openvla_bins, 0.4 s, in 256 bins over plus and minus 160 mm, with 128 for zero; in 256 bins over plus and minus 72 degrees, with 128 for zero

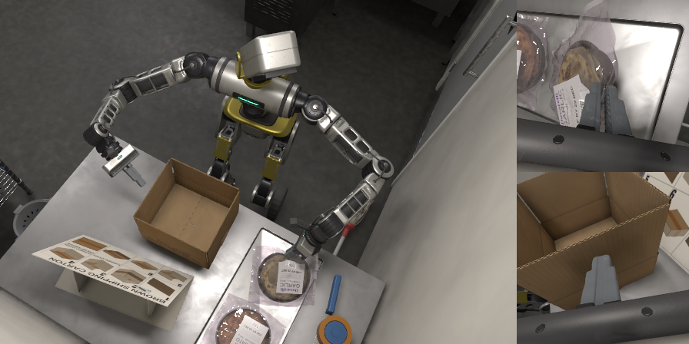R -384 35 1472, 63 74 23, -64 66 -38, 0. L 102 269 1478, -55 52 65, 39 -53 75, 7. Base. Camera 1562, 7 -43 -90

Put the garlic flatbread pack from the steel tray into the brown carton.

128 128 128 128 128 128 0 132 127 148 126 127 128 10 128 128 128
